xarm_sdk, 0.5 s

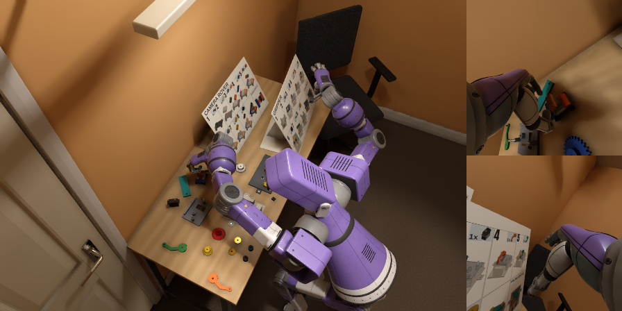R 447 -599 239, 42 -49 -77, 50 -58 64, 96, tips 15 -12 123, 21 106 124, 4 106 125, -13 107 122. L 656 46 59, -15 28 -95, -88 -48 0, 23, tips 17 -20 107, 17 -73 108, 7 -43 74, -10 -40 66. Base. Camera -19 699 1495, 34 -47 -82, -82 -57 -2
right.set_servo_cartesian([447.1, -599.4, 239.0, 140.1, 0.1, 41.1])
right.set_gripper_position(850)
right.move_thumb(15.0, -12.1, 123.0)
right.move_index(21.1, 105.7, 124.2)
right.move_middle(4.0, 106.4, 125.3)
right.move_ring(-12.5, 106.8, 121.6)
left.set_servo_cartesian([655.7, 45.8, 59.0, -179.9, 18.8, -61.1])
left.set_gripper_position(204)
left.move_thumb(16.5, -20.1, 106.6)
left.move_index(16.6, -73.0, 107.6)
left.move_middle(6.6, -43.2, 73.9)
left.move_ring(-9.8, -40.1, 65.9)
base.move(0.0, 0.0, 0.0)

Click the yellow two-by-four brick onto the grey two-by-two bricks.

right.set_servo_cartesian([447.1, -599.4, 239.2, 140.1, 0.1, 41.1])
right.move_thumb(14.9, -12.0, 123.1)
right.move_index(21.1, 105.6, 124.3)
right.move_middle(3.9, 106.3, 125.3)
right.move_ring(-12.6, 106.7, 121.6)
left.set_servo_cartesian([656.4, 44.4, 57.4, -179.9, 13.2, -61.1])
left.set_gripper_position(45)
left.move_thumb(17.8, -32.4, 106.7)
left.move_index(17.8, -59.8, 107.6)
left.move_middle(6.6, -43.2, 74.0)
left.move_ring(-9.8, -40.1, 66.0)
